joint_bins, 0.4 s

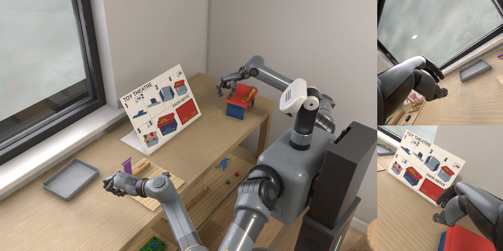R joints 25 70 -7 104 83 -67 14, 609 -336 176, 2 28 -96, 96 25 9, 25, tips 17 26 124, 25 68 125, 6 68 124, -13 40 66. L joints -37 72 21 136 2 -51 78, 502 443 193, 54 23 -81, -75 -31 -58, 25, tips 17 -26 124, 25 -67 124, 6 -67 124, -13 -40 67. Torso joints 529. Base. Camera -313 947 1196, 53 -59 -61, -74 -67 0

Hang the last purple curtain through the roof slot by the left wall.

132 126 122 133 121 128 138 67 128 128 128 128 128 128 128 128 128 128 128 128 128 128 128 128 128 128 128 65 128 128 128 128 128 128 128 128 128 128 128 128 128 128 128 128
